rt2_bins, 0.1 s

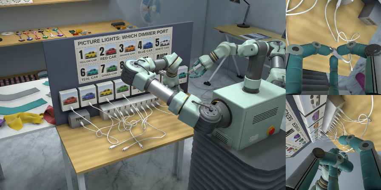R 544 -116 244, 40 68 -62, -90 17 -40, 31, tips 0 28 102, 18 10 147, -18 10 147. L 500 57 184, 33 -21 -92, 77 -50 39, 14, tips 0 16 132, 13 -7 132, -13 -7 132. Base. Camera -650 927 924, 76 -46 -47, -51 -86 0

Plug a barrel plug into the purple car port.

0 125 136 126 132 127 129 200 128 128 128 128 128 128 128 128 128 131 129 127 124 125 116 235 128 128 128 128 128 128 128 128 128 128 128 128
